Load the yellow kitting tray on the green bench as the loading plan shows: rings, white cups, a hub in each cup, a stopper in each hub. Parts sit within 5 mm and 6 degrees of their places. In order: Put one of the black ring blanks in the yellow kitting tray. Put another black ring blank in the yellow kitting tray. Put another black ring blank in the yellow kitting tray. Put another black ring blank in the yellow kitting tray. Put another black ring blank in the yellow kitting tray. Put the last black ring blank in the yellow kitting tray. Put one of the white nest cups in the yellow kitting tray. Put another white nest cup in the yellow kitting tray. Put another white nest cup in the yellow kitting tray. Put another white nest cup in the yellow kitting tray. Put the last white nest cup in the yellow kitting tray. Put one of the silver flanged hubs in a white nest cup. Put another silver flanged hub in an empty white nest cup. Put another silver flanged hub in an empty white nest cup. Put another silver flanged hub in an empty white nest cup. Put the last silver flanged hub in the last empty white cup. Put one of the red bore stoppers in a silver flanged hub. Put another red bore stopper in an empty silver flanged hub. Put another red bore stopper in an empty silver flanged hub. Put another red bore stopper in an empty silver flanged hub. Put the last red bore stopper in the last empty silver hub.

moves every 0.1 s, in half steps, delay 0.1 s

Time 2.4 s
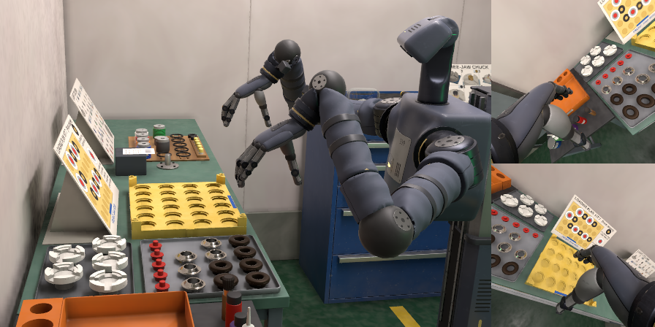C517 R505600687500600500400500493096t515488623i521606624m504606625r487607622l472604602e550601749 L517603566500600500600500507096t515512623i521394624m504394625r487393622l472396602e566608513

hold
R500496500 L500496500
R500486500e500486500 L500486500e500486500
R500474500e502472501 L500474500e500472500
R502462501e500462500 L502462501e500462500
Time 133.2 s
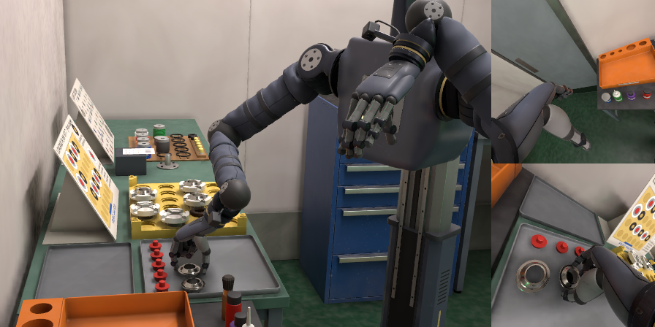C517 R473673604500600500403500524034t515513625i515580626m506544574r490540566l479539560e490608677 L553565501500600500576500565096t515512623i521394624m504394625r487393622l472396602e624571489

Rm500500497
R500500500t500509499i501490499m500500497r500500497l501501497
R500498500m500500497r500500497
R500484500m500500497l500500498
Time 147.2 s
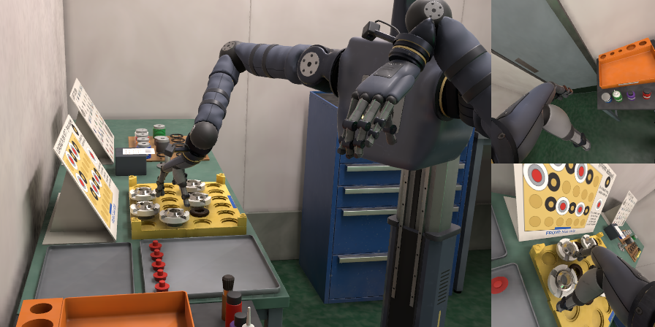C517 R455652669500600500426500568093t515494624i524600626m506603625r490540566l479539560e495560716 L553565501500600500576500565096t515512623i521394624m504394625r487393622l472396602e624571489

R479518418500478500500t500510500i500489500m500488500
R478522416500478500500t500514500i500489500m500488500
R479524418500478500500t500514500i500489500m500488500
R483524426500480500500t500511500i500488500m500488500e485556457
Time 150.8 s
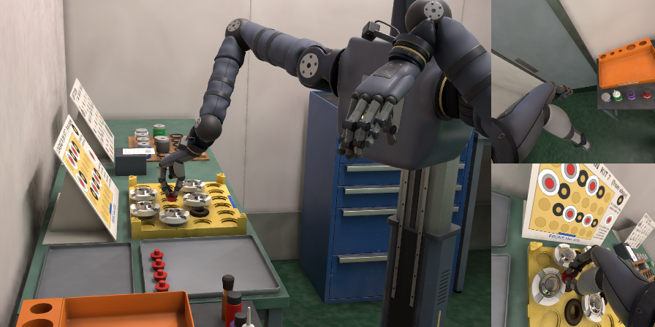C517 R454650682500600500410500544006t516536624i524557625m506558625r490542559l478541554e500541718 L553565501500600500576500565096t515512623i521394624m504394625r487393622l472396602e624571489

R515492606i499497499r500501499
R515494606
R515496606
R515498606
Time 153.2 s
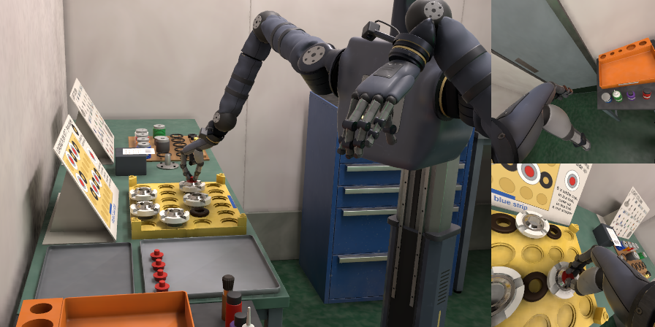C517 R463657740500600500410500544007t515536625i524557626m506558626r490542558l479541553e519537729 L553565501500600500576500565096t515512623i521394624m504394625r487393622l472396602e624571489

R502488501t500497500i500504500m500503500
R501476498t500496500i500504500m500504500
R499466491t500493500i500508500m500507500r500498503l500499502
R497472464i500506500r500499505
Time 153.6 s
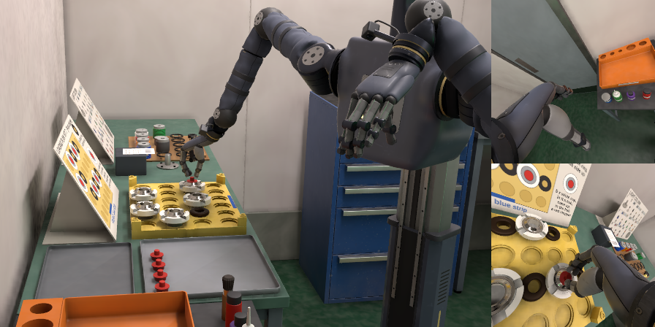C517 R463654740500600500410500544015t515532625i524561625m506562626r490542558l479541553e520535729 L553565501500600500576500565096t515512623i521394624m504394625r487393622l472396602e624571489

R493484428500498500500l500499505e477480482
R490494407500496500500r500500503e464488477
R489502399r500500502l500500504e464498481
R488506396498498499500r500500502l500500502
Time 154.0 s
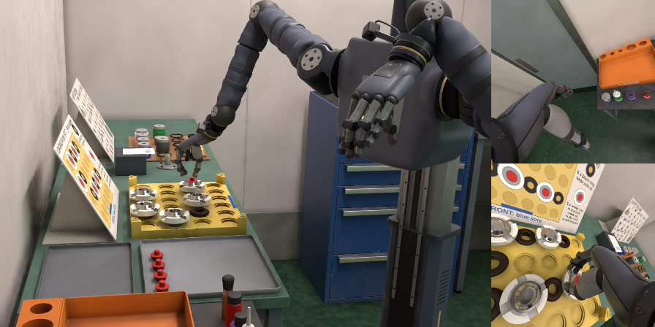C517 R461650724500600500410500543025t515527625i524567626m506567626r490541563l479539558e516530725 L553565501500600500576500565096t515512623i521394624m504394625r487393622l472396602e624571489

R488504396500496500500r500500502
R490504397500496500500
R490506397r500499501
R488508396500498500500
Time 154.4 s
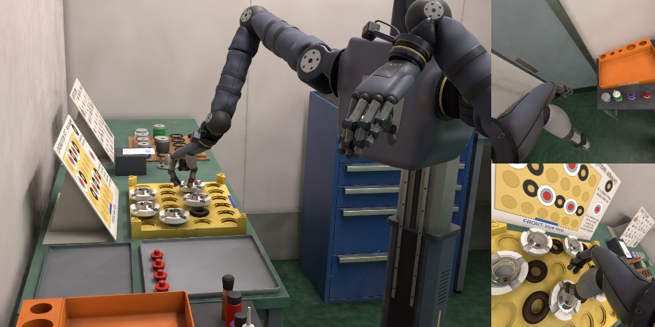C517 R459651701500600500409500541025t515527625i524567626m506567626r490541565l478539559e509534723 L553565501500600500576500565096t515512623i521394624m504394625r487393622l472396602e624571489

R488508396500496500500
R488508396
R489508399500498500500
R490510397498496499500
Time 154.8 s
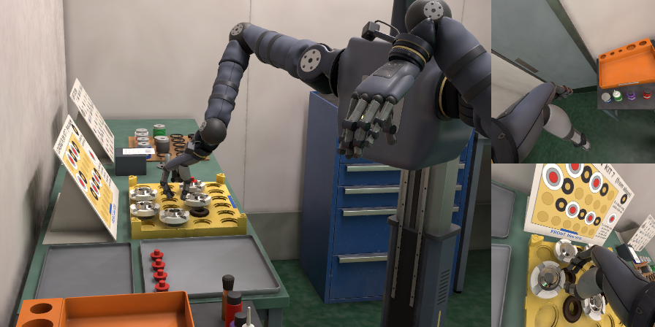C517 R456653678500600500408500539025t515527625i524567626m506567626r490540566l478539559e502546721 L553565501500600500576500565096t515512623i521394624m504394625r487393622l472396602e624571489

R488510396
R488510398499498502500
R489512399499498502500
R489514399500496500500
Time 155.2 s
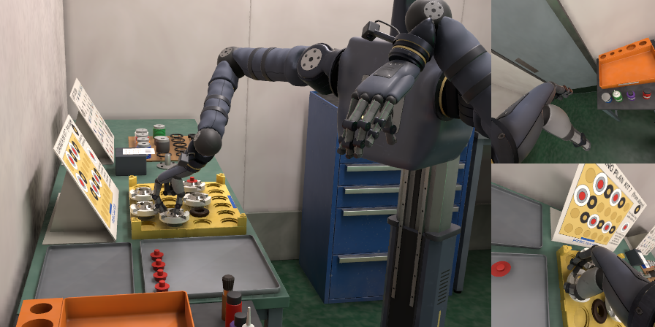C517 R454655655500600500407500537025t515527625i524567626m506567626r490540566l478539559e494563715 L553565501500600500576500565096t515512623i521394624m504394625r487393622l472396602e624571489

R490512397
R490514401500498500500
R490516412
R492518430499498502500
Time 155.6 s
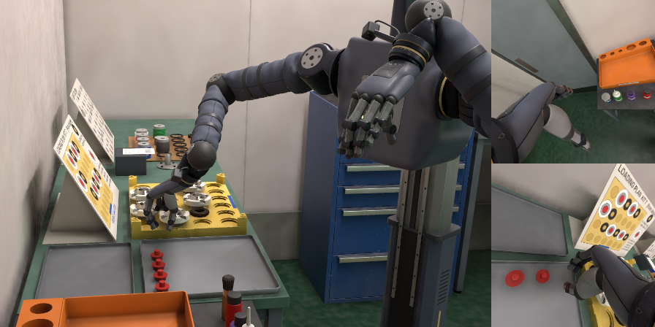C517 R451659633501600500406501535025t515527625i524567626m506567626r490540566l478539559e487580702 L553565501500600500576500565096t515512623i521394624m504394625r487393622l472396602e624571489

R495518448499498502500e488530456
R498512473
hold
hold
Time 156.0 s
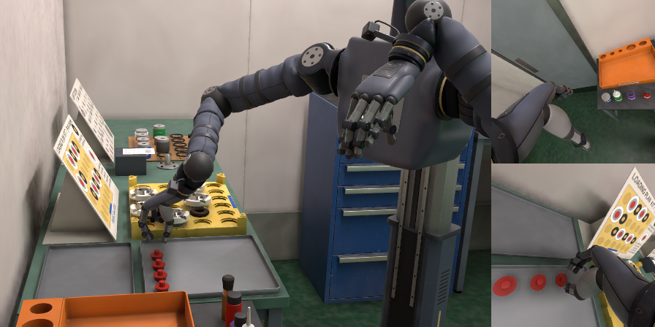C517 R450662624500600500406500535025t515527625i524567626m506567626r490540566l478539559e484588692 L553565501500600500576500565096t515512623i521394624m504394625r487393622l472396602e624571489

hold
R499518502
R499536502
R500538500
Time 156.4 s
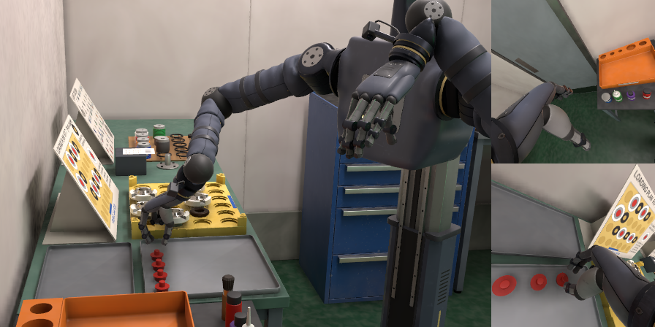C517 R450664624500600500406500535025t515527625i524567626m506567626r490540566l478539559e484588692 L553565501500600500576500565096t515512623i521394624m504394625r487393622l472396602e624571489

R500528500500498500500t500505500i500495500m500495500
R500516500t500506500m500494500
R500508500500500500500t500506500i500494500m500494500
Rt500506500i500494500m500494500
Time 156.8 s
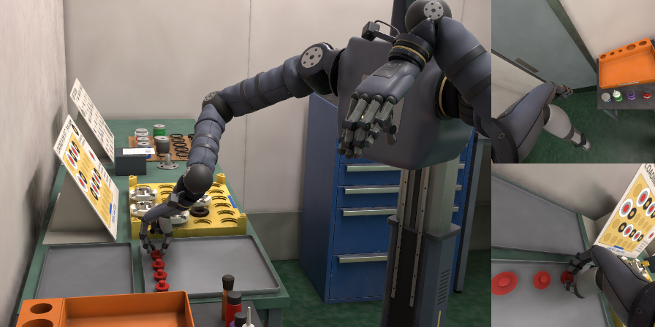C517 R450670624500600500406500534016t515532625i524562626m506562626r490540566l478539559e485591691 L553565501500600500576500565096t515512623i521394624m504394625r487393622l472396602e624571489

Rt500505500i500494500m500494500
Rt500506500i500494500m500494500
Rt500502499i500497499m500498499
Rt500507498i499497499m500497498r500500499
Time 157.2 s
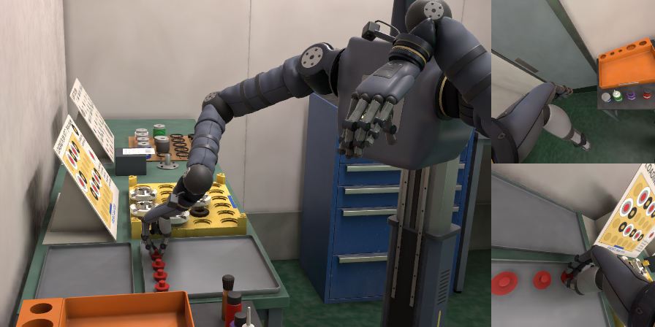C517 R450670624500600500406500534007t515535626i525557626m506557627r490540566l478539559e485591690 L553565501500600500576500565096t515512623i521394624m504394625r487393622l472396602e624571489

R500498500t501510496i499497498m500496497r500500497l501500497
R499484502
R499468508i499496498m500495498r500500497
R494460532r500500497l500500498
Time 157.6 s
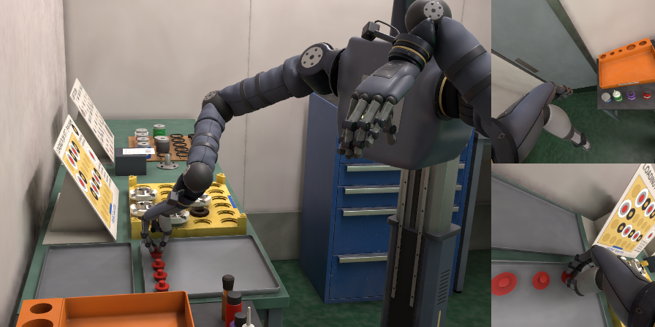C517 R450668625500600500406500534006t515536624i524557625m507557626r490540563l479539557e485591691 L553565501500600500576500565096t515512623i521394624m504394625r487393622l472396602e624571489

R486458561
R479460584i499496499m499495498r500500497l500501498
R475466598
R474472602t501509498r500501498l500501498
